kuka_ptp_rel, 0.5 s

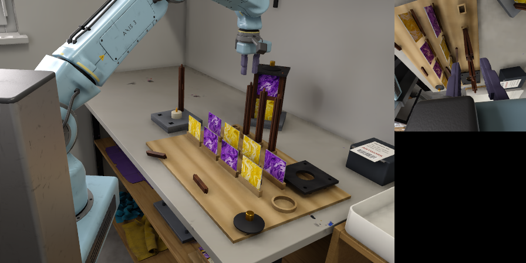R joints 39 47 -4 61 -23 86 -99, 544 -424 240, -1 0 -100, 51 -86 0, 30. Torso joints 593. Base. Camera -494 -298 504, 91 1 -42, 3 -100 3

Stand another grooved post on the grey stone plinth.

PTP_REL {A1 0.86, A2 0.50, A3 0.15, A4 1.18, A5 1.03, A6 -2.21, A7 0.37}
